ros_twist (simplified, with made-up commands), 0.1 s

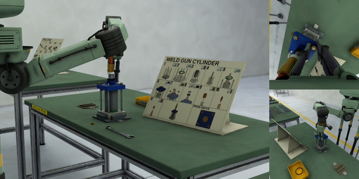R 694 110 172, -10 -11 -99, 87 47 -14, 19. Base. Camera -193 -1353 408, 56 81 -17, 82 -57 0

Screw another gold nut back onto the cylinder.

twist: {linear: {x: -0.007, y: -0.011, z: -0.001}, angular: {x: 0.22, y: 0.23, z: 2.22}}
gripper: {position: 0.019}
cmd_vel: {linear: {x: 0.000, y: 0.000}, angular: {z: 0.00}}
